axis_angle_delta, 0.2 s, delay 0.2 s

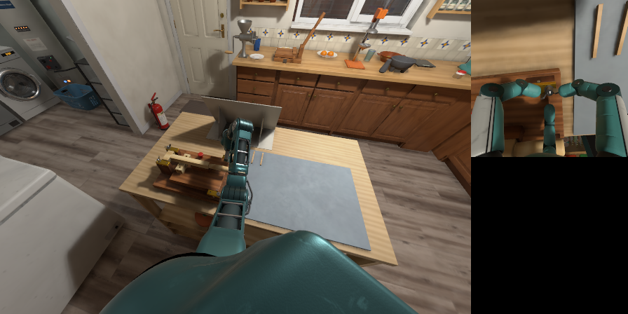R 463 -407 81, 0 0 -100, -99 11 0, 33, tips 0 -24 136, 21 12 136, -22 12 136. Base. Head -45 50. Camera 84 -55 694, 45 -45 -77, -71 -71 0

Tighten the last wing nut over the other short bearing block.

position: 0.1 0.0 4.7; gripper: 3.2; thumb: 0.0 0.0 0.0; index: 0.0 0.0 0.0; middle: 0.0 0.0 0.0
base: 0.0 0.0 0.0
